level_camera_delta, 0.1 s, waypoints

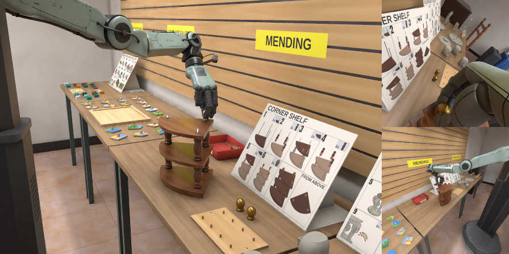R 54 327 1272, 1 100 0, 32 -1 -95, 19, tips 20 36 149, 30 73 150, 8 76 150, -13 52 68. Base. Camera 576, 0 29 96, 100 0 0

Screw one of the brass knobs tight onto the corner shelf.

R499500500500501500485t504513497i499493498m501493498r500500501 B499500500
